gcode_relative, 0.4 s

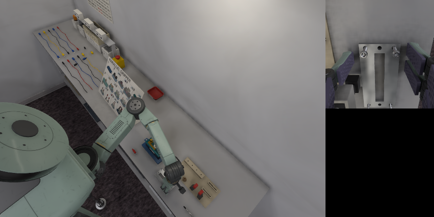R 477 -297 26, 0 1 -100, -99 11 1, 72. Base. Camera 232 -424 1094, 45 39 -81, 68 -73 3

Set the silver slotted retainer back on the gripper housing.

G91 G1 X0.0 Y0.2 Z-6.9 A0.1 B0.1 C0.2 S71.6
